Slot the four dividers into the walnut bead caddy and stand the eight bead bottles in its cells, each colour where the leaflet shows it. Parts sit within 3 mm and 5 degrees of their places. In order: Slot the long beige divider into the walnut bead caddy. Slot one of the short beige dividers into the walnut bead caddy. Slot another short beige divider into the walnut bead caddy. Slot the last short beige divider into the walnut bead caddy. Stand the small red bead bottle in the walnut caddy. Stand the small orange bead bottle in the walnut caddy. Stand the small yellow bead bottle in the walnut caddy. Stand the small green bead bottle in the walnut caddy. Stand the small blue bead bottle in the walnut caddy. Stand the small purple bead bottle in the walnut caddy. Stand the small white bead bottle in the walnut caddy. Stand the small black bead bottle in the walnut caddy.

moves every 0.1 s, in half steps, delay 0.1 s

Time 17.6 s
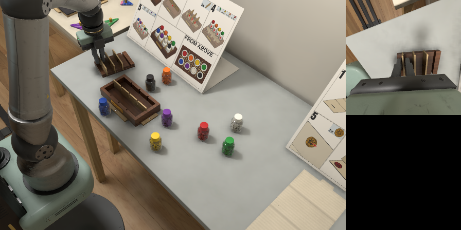C550 R435699482500600500587500549011e425592406

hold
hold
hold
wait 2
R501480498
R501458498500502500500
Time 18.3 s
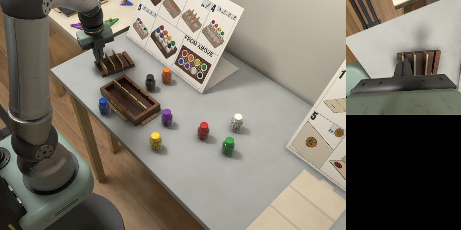C550 R435699482500600500587500549003e425592406

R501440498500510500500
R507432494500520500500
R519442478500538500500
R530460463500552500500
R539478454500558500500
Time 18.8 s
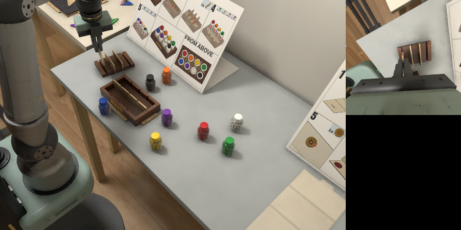C550 R437684479500600500594500534003e417589398

R543490449498560499500
R544496447499560502500
R542498447500558500500
R544500447498558499500
R543502449498558499500
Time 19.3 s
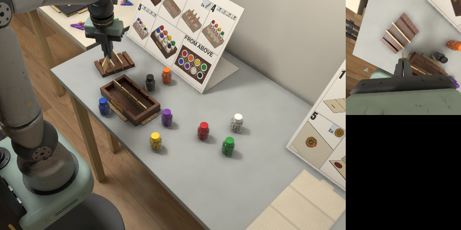C550 R449680465500600501597500477003e409588390

R543502449500558500500
R541506448500558500500
R538514456500546500500
R529522465500530500500
R517524481498516499500
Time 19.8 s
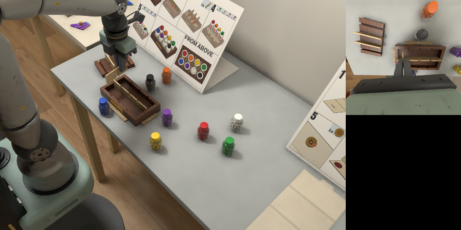C550 R460682451500600500573500431003e406588387

R505524494
R500520500500500500500
R500512500
R500506500
hold
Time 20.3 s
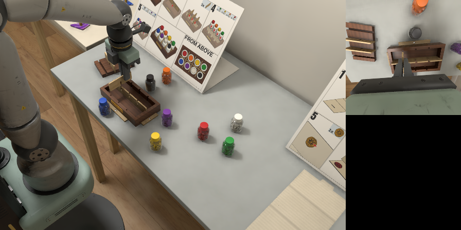C550 R462688449500600500567500426003e409588388

hold
hold
R500504500
R499508502
R499512502
R500516500
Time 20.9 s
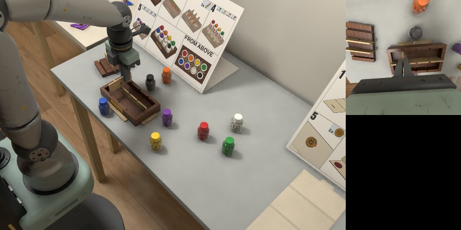C550 R462689449500600500568500426003e409588389

R500516500
R500514500
R500514500
R500516500
R500518500
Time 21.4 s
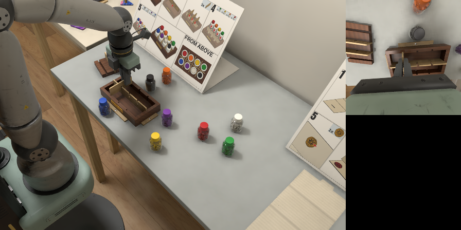C550 R462693449500600500568500426003e411588390

R500518500
R500518500
R500514500
R500508500
hold
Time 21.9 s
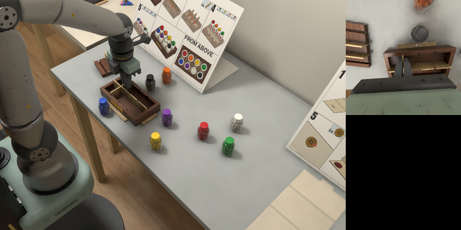C550 R462698449500600500568500426003e414588391

hold
R500502500501500498514
R500502500500500500511
hold
hold
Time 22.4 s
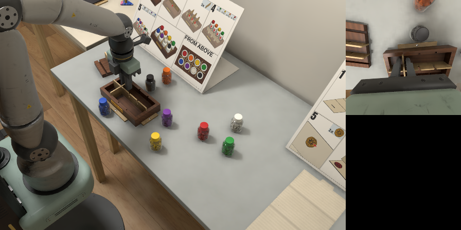C550 R462698449500600500568500426014e415588391

hold
hold
R500480500
R499460502500496500504
R494444508501480498500
R490440517500462500500
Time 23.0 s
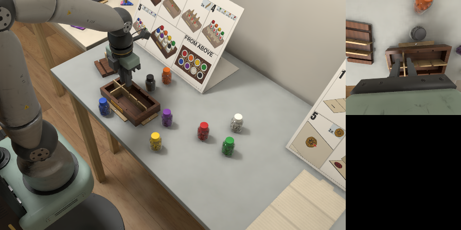C550 R462692449500600500570500429018e412588390

R480452535500450500500
R473470549500444500500
R467484558500440500500
R467494562500440500500
R467500562500442500500
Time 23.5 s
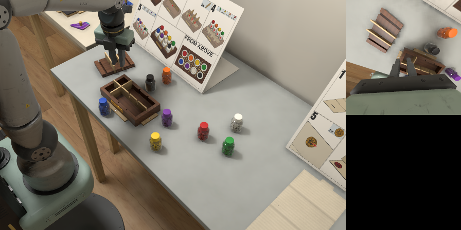C550 R455682461500600500596500472018e410588390

R466500561500442500504
R466502561500442500500
R466504561500442500500
R466512559502442501500
R469522554502446501500
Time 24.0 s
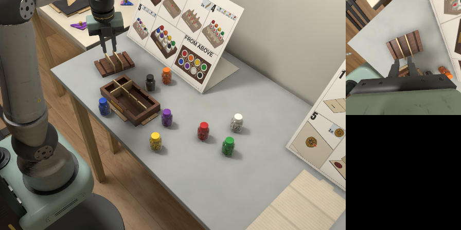C550 R446683478500600500596500528022e418589398

R482530536500466500500
R490532517500486500503e527508519
R496524505
R500516500
R500508500500500500495
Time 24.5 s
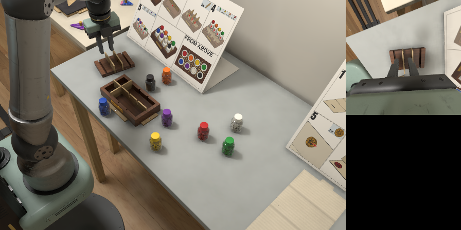C550 R442690485500600500587500549025e426592405

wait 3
R500500500
hold
hold
R500512500
R498524499500500500497
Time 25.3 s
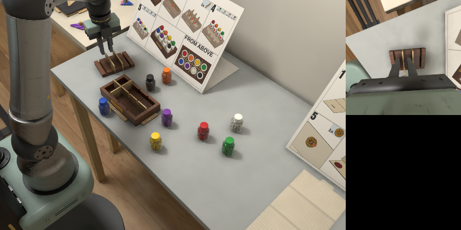C550 R442691485500600500587500549020e426592406

R498530499500500500507
R500530500500500500494
R500524500
R500514500
hold
